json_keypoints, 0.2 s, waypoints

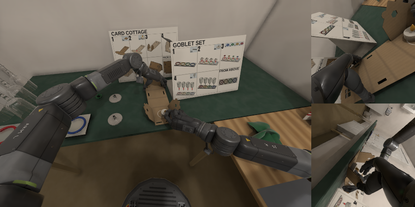R 463 -63 61, 94 24 -22, -25 97 -1, 30, tips 15 22 124, 24 68 126, 7 67 124, -10 40 60, -22 41 54. L 658 37 29, 13 3 -99, -25 97 0, 96, tips 15 18 119, 21 -110 122, 4 -109 124, -13 -109 121, -28 -102 104. Base. Head 3 40. Camera 163 4 474, 64 4 -77, 5 -100 -1
{"right": {"points": [349.4, -92.4, 87.8, 469.2, -87.4, 61.7, 456.4, -38.6, 61.2], "thumb": [14.8, 21.6, 124.5], "index": [24.5, 67.5, 125.6], "middle": [7.0, 66.6, 124.2], "ring": [-10.0, 40.1, 60.1], "little": [-22.2, 41.1, 53.8]}, "left": {"points": [642.2, 33.6, 147.9, 643.4, 93.6, 28.9, 672.3, -18.7, 29.1], "thumb": [14.5, 18.2, 119.2], "index": [21.2, -110.1, 122.5], "middle": [4.2, -108.8, 123.9], "ring": [-12.6, -108.7, 121.1], "little": [-27.7, -101.5, 103.7]}, "base": [0.0, 0.0, 0.000], "head": [0.053, 0.699]}

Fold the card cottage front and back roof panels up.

{"right": {"points": [349.5, -92.5, 87.8, 472.6, -100.6, 61.9, 453.0, -25.7, 61.2], "thumb": [14.9, 9.7, 124.5], "index": [23.5, 82.9, 125.8], "middle": [6.2, 82.5, 124.9], "ring": [-10.0, 40.3, 61.5], "little": [-21.3, 39.9, 57.1]}, "left": {"points": [642.2, 33.4, 147.8, 643.3, 93.5, 28.9, 672.3, -18.8, 29.0], "thumb": [13.6, 13.8, 120.4], "index": [21.2, -104.1, 124.5], "middle": [4.2, -106.5, 124.3], "ring": [-12.5, -106.7, 121.8], "little": [-27.7, -102.0, 103.7]}, "base": [-0.1, 0.2, 0.000]}
